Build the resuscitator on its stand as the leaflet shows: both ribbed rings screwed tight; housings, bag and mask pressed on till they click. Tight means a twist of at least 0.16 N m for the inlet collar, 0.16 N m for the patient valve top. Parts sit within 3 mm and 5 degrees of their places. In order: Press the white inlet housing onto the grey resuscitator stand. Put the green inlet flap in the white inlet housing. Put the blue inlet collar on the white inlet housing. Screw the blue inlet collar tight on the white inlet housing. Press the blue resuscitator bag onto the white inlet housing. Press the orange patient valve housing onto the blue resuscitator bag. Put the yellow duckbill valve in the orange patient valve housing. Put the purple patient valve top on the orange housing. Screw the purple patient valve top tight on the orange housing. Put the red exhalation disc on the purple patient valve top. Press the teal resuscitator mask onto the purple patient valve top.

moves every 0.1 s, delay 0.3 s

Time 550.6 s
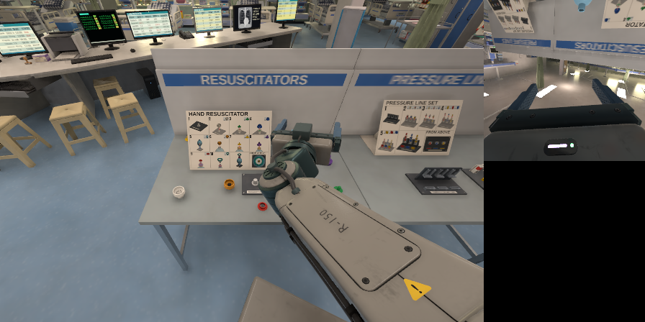C545 R542569347541509591410518539110e539528215

hold
R501500500500500501500
R506501499500502504500
R514502498501506508500
R524504497502510514500
R533506496504513520500
R540508493506517525500
R545511489507521530500
R547514485509524534500e495500501
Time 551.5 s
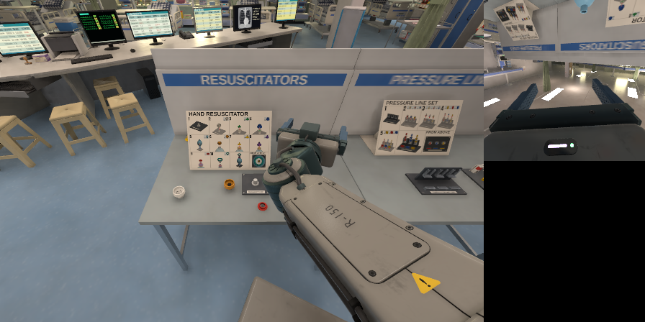C545 R550570347548514587412503548110e539528216

R548515481512527537500e493501500
R547517478515530540500e495501501
R544519476518533541500e497500502
R539518475520535542500e497500502
R533517475522536542500e496500502
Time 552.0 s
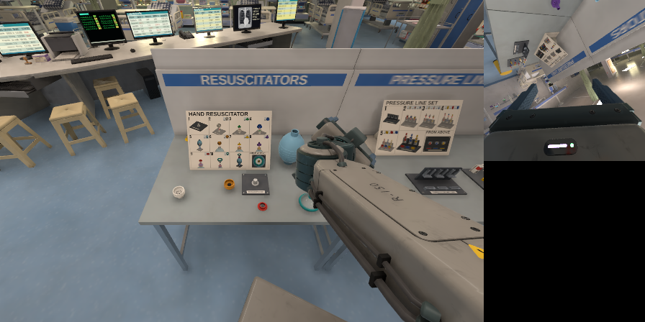C545 R574576339566536566453450573110e537529216

R528515477524536541500e496500502
R523513480525536539500e496500502
R519509483525536538500e497500502
R515505487524535536500e497500502
R513501490523533533500e497500502
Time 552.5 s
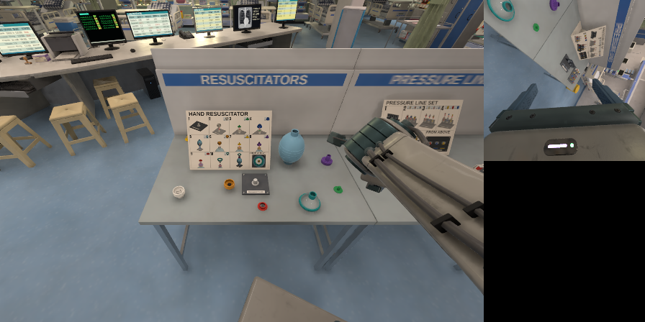C545 R592585327562565544548424545110e535529217

R511497493522530529500e497500501
R510495495521527526500e497500500
R509493497519523522500e497500500
R508493498515519518500e497501501
R507494499512515514500
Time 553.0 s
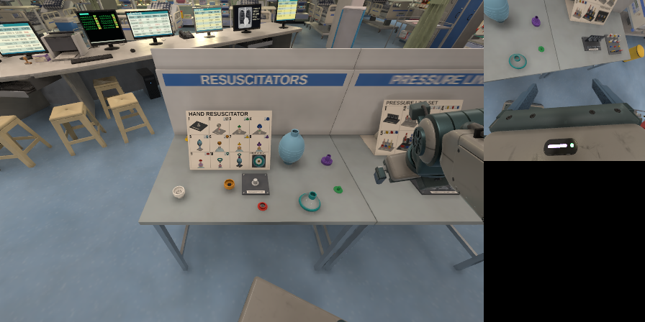C545 R599586321543579544590465474110e534529217

R505495499508511510500
R503496499505506506500
hold
R500500500
hold
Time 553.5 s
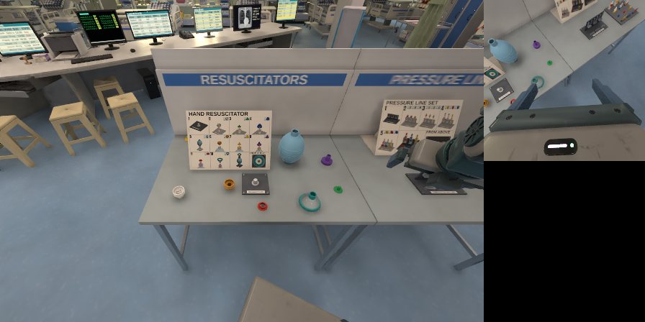C545 R603583320535579550583499444110e533529217

hold
B497500505
B487500519
B473499538
R498499498 B462498555
B457498561
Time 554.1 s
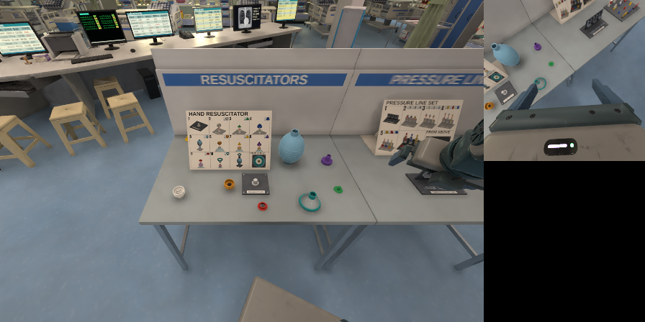C545 R603583320535579551583500444110e532529216

B460498556
B468499544
B482499526
hold
R502501502
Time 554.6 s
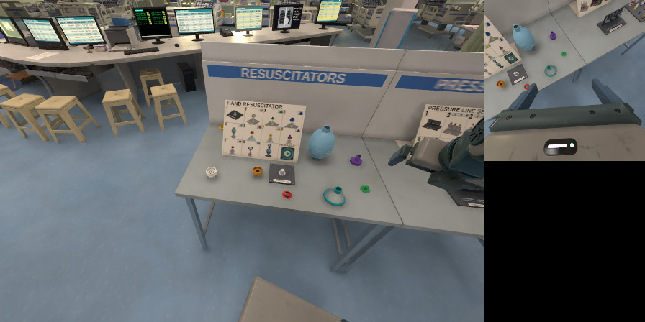C545 R603583321535579551583500444110e533529218

hold
hold
hold
hold
hold
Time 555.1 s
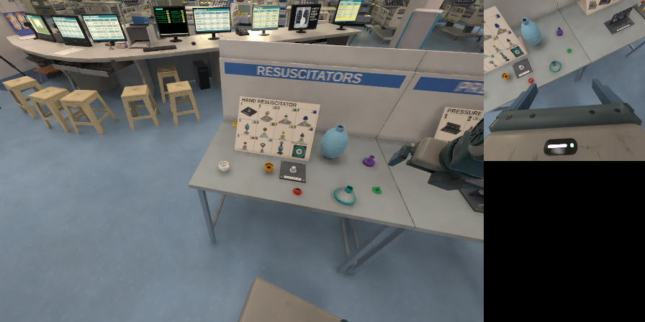C545 R603583320535579551583500444110e533529217

hold
R497503505500499500460
R493507512500498500460
R487514524500496500460
R482519533501493500485
R479523540501492500500
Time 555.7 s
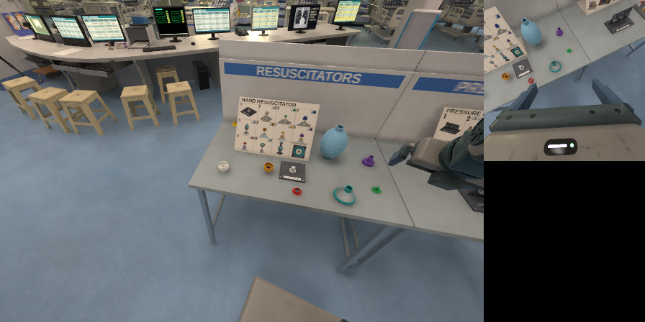C545 R602584322534579551583500444095e534528219

R477524543501492500500
R475525544501492500500
R475525544501491500500
R476525543501491500500
R476525544501491500500
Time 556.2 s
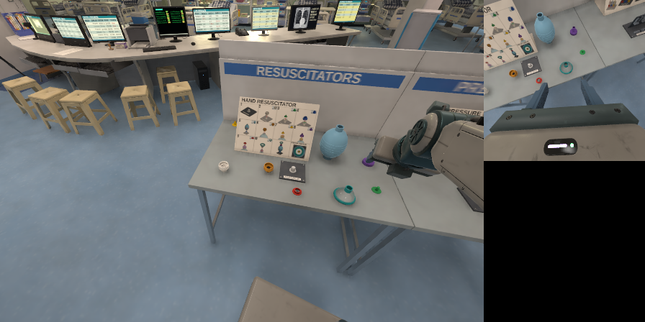C545 R592595341528578556589500455065e541525231

R475525544501491500500
R475525544502492500500
R476525544502492500500
R475525544501491500500
R473525542501491500500
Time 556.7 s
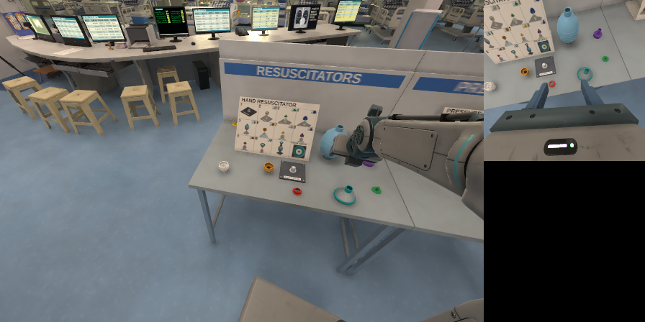C545 R579608363519578560595500470065e552525252

R472525540501492500500
R470524536501492500500
R467524532501491500500
R464524528502491500500
R461525524502492500500
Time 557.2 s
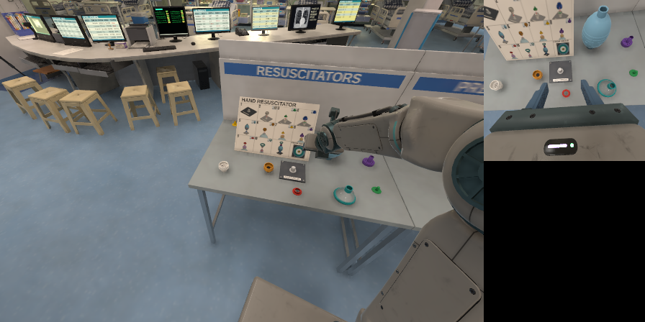C545 R565622385510577563599501484065e557530275

R457525520501492500500
R454525516501491500500
R453525514501491500500
R452525513501492500500
R451525513501492500500
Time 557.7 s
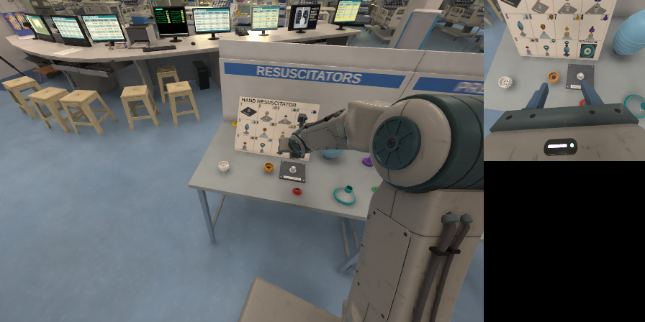C545 R544635398500576565600501499065e550537290

R451525513501492501500
R452525512501492501500
R452525512501491500500
R451524512501491500500
R452525513501492500500
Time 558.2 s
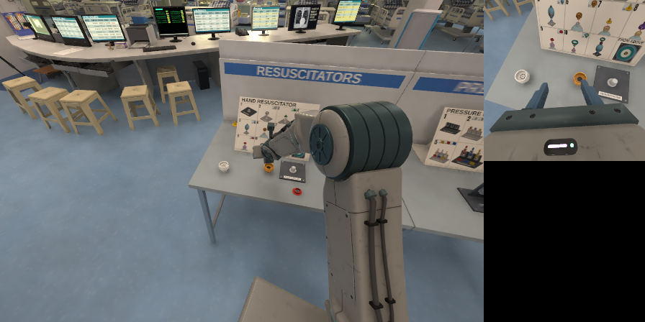C545 R519648405490575566599501515065e535547302

R452525513501492500500
R453524512501492500500
R460520510501493500500
R468516508501494500500
R478511506501496500500
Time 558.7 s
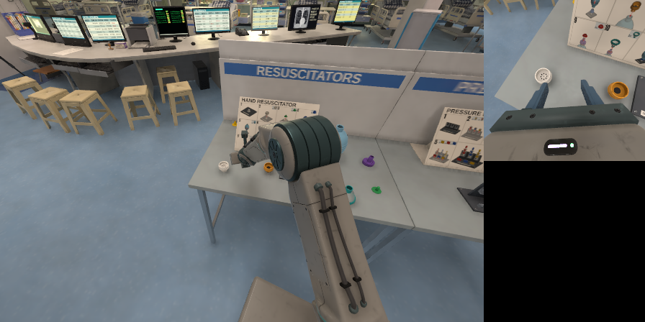C545 R493662412480574564596500530065e524560312

R486507503501497500500
R494503501
R498500500
hold
hold
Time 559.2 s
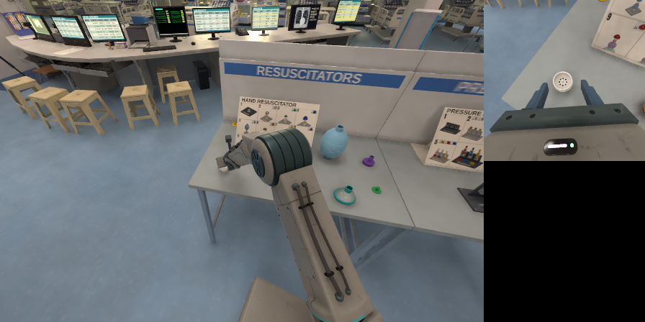C545 R480669415475573563593499538065e519567315

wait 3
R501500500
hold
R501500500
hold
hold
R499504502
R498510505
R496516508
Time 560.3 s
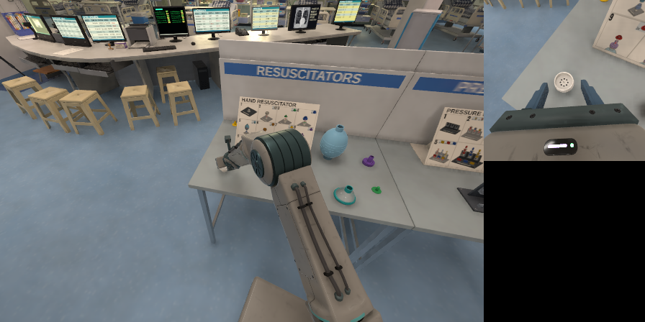C545 R480669415475573564593500538065e519567316

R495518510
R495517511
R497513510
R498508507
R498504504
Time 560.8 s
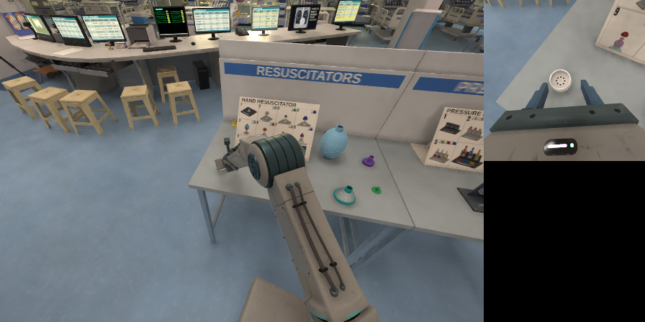C545 R478675418475573563593499538065e518575320

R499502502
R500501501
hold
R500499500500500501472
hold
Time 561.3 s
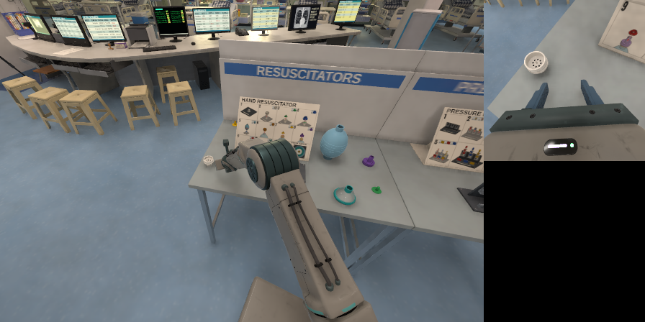C545 R477679421475573563593499538065e518578322

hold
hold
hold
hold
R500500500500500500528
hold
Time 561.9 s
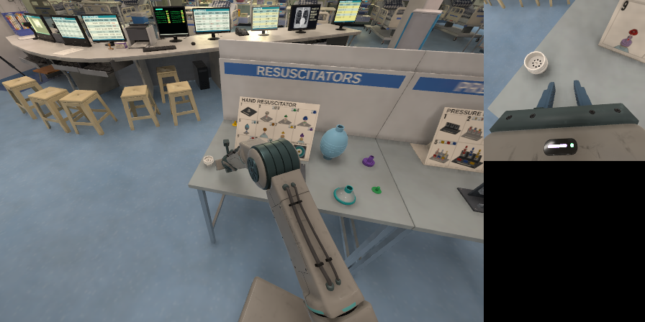C545 R477679421474573563593500538037e518578322

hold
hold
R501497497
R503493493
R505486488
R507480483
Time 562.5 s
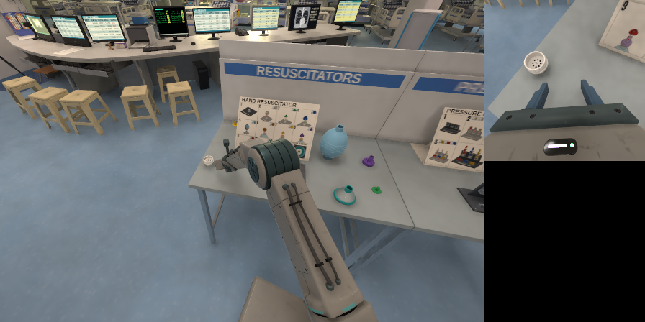C545 R477679421474573563593500538065e518577322

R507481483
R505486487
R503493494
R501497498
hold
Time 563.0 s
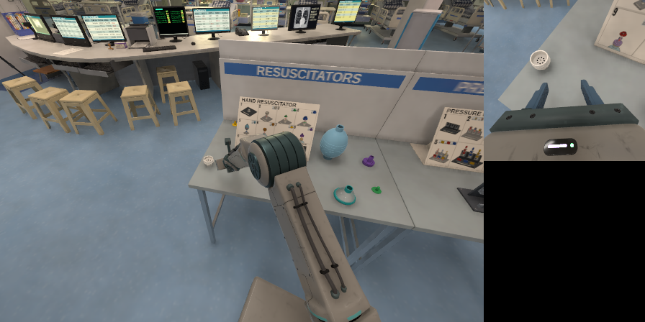C545 R480671414474573564593500538065e518567316

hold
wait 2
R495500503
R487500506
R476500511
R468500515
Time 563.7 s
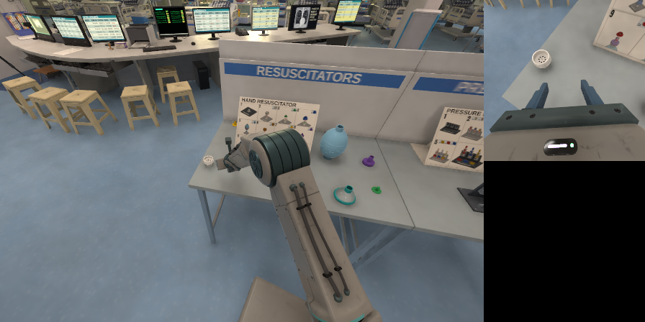C545 R480670414474573564593500538065e518567315

R464500518
R465500518
R472500514
R482499509500500500500
R492499504
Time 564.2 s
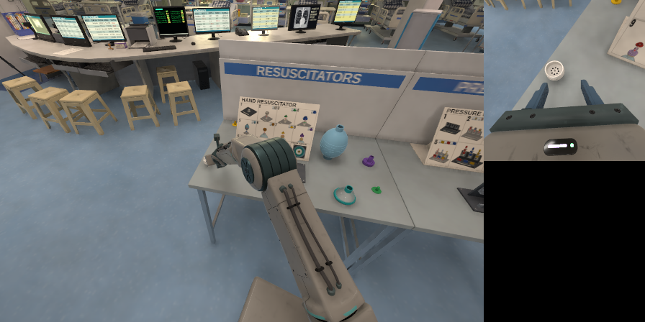C545 R464670421474573563593500538065e514577319

R497499501
hold
hold
hold
R499504503
